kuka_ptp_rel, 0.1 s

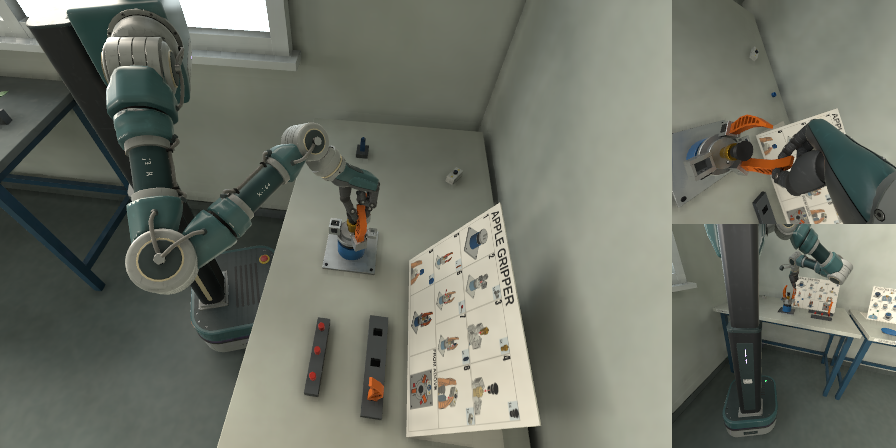R joints -6 63 -6 132 27 -77 26, 429 -323 1009, 4 -35 -93, 99 14 -1, 5, tips 15 32 124, 16 59 126, 7 45 63, -10 43 56, -22 41 51. Torso joints 814. Base. Camera 269 -827 1653, 12 60 -79, 98 -21 -1

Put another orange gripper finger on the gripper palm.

PTP_REL {A1 -0.18, A2 -0.19, A3 -0.19, A4 -0.18, A5 -0.39, A6 0.27, A7 0.01}
GRIP(0.0)
